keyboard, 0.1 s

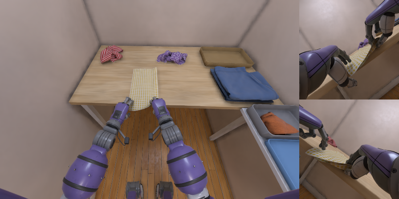R 21 502 325, -17 74 65, -19 -67 72, 0, tips 16 40 123, 25 54 125, 6 54 124, -10 43 56. L -112 518 312, 18 74 65, -19 67 -72, 60, tips 15 -9 124, 24 -84 125, 6 -84 125, -10 -40 66. Base. Head 0 54. Camera 1317, 0 81 58, 100 0 0

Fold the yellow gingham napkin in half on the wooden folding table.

L> f2 w1
